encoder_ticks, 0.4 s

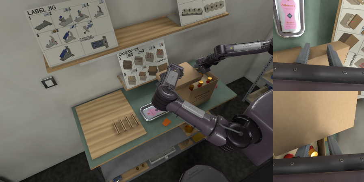R joints 108 31 -120 89 -53 -11 -122, 654 -152 321, 53 0 -85, 85 0 53, 40. L joints 105 33 -115 89 -52 -12 54, 657 148 319, 53 -6 -85, 85 0 53, 40. Torso joints 932. Base. Camera -41 672 1214, 61 -27 -75, -45 -89 -4
3281,2396,688,3065,1444,1919,663,40,3245,2426,735,3060,1454,1916,2665,40,932,0,0,2048

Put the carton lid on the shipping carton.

3278,2393,695,3067,1454,1924,665,40,3243,2424,741,3066,1466,1920,2664,40,932,-5,-17,2048
